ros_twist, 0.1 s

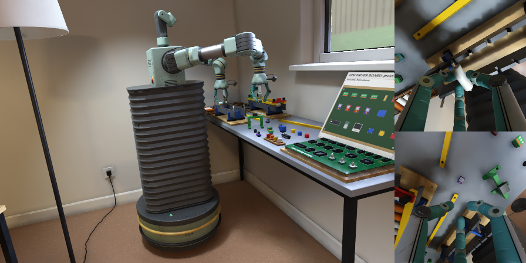R 500 -245 860, 1 0 -100, -100 1 -1, 30, tips 0 -23 147, 20 12 147, -20 12 147. L 381 53 829, 0 0 -100, 0 -100 0, 21, tips 0 21 146, 14 -11 145, -14 -11 145. Base. Camera -241 -1632 1093, 24 94 -24, 96 -27 -10

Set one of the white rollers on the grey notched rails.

right_twist: {linear: {x: 0.000, y: 0.000, z: 0.000}, angular: {x: 0.00, y: 0.00, z: 0.00}}
right_gripper: {position: 0.030}
right_thumb: {thumb_x: 0.000, thumb_y: 0.000, thumb_z: 0.000}
right_index: {index_x: 0.000, index_y: 0.000, index_z: 0.000}
right_middle: {middle_x: 0.000, middle_y: 0.000, middle_z: 0.000}
left_twist: {linear: {x: 0.011, y: 0.004, z: -0.030}, angular: {x: 0.01, y: 0.19, z: 0.00}}
left_gripper: {position: 0.006}
left_thumb: {thumb_x: 0.000, thumb_y: 0.000, thumb_z: 0.000}
left_index: {index_x: 0.000, index_y: 0.000, index_z: 0.000}
left_middle: {middle_x: 0.000, middle_y: 0.000, middle_z: 0.000}
cmd_vel: {linear: {x: 0.000, y: 0.000}, angular: {z: 0.00}}
